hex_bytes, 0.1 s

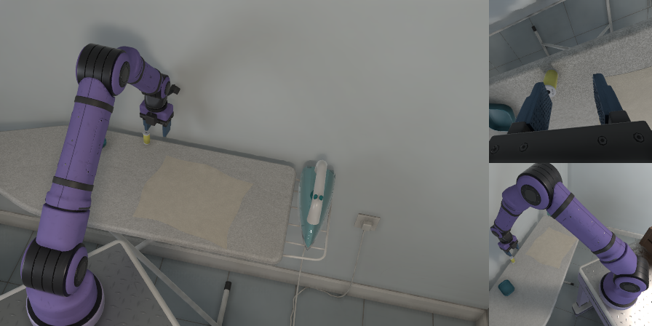R -167 1451 1360, 1 100 0, 94 -1 -35, 54. Camera 2407, 6 76 64, 100 -8 0

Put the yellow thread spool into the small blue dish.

7D778B86B8008007FF6CF
